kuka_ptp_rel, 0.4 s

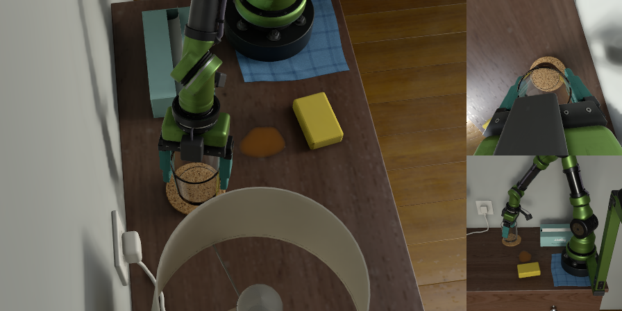R joints 43 16 15 126 -8 27 -19, 336 -174 69, 25 -7 -97, -28 -96 0, 81. Camera 845 -191 1060, -47 7 -88, 14 99 1

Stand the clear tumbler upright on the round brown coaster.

PTP_REL {A1 0.13, A2 1.75, A3 -0.54, A4 0.53, A5 0.52, A6 -2.69, A7 0.39}
GRIP(66.0)
